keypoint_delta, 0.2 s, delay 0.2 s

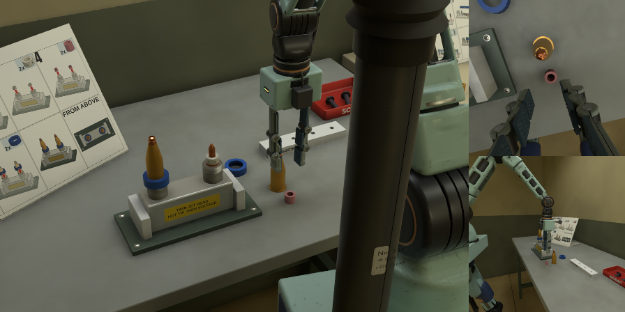R 88 669 998, -1 100 -1, 91 1 42, 38. Base. Camera 775, -1 55 83, 100 2 0

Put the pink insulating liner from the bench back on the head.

R506554500501500502501500502 B500500500
